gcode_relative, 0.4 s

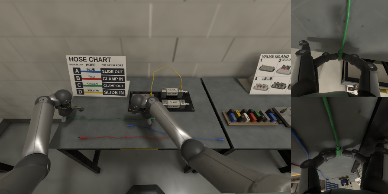R 567 -59 5, 11 -37 -92, 99 -5 13, 13, tips 0 -17 129, 23 98 133, 0 14 131, -23 91 138. L 578 496 33, 9 37 -92, -100 2 -9, 7, tips 0 14 130, 23 -86 142, 0 -10 130, -23 -82 143. Base. Camera 134 0 720, 66 -2 -75, -3 -100 0

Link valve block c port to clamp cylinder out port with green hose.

T1 G91 G1 X-0.9 Y0.1 Z-1.8 A0.0 B0.0 C0.0 S5.7
T1 M100 (thumb) 0.0 4.5 -0.1
T1 M100 (index) 0.0 4.8 -5.1
T1 M100 (middle) 0.0 -4.7 0.1
T1 M100 (ring) 0.0 11.1 -8.3
T2 G91 G1 X0.0 Y0.0 Z0.0 A0.0 B0.0 C0.0 S0.0
